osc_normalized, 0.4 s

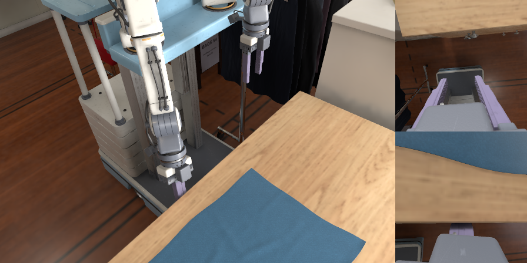R 700 -446 128, 32 -20 -93, -4 -98 20, 0. L 607 -43 283, 0 0 -100, 0 -100 0, 49. Camera 1068 -703 842, -53 48 -70, 72 69 -7

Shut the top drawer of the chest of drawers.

[-0.274, -0.003, 0.087, -0.019, 0.012, -0.006, -0.23, 0.001, 0.001, 0.000, 0.000, 0.000, -0.001, -0.23]
